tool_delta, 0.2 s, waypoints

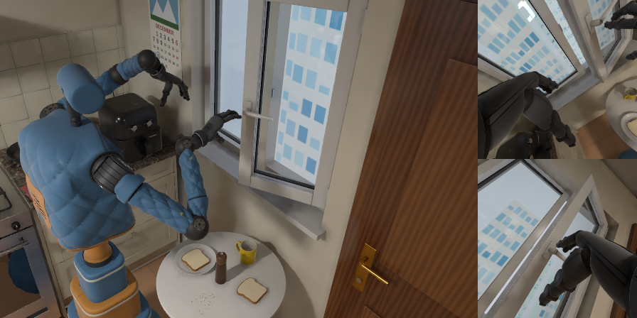R -10 794 1437, 65 46 60, 36 -89 29, 96, tips 17 -13 122, 29 106 124, 6 107 125, -18 107 121. L -234 742 1553, 0 100 0, -75 0 -66, 96, tips 17 13 122, 29 -106 123, 6 -107 125, -18 -107 121. Camera 2221, 3 55 83, 100 -5 0

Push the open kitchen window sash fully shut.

R500500499500499499499t531520502i501509496m500507499r500502499 L500500500500500500500
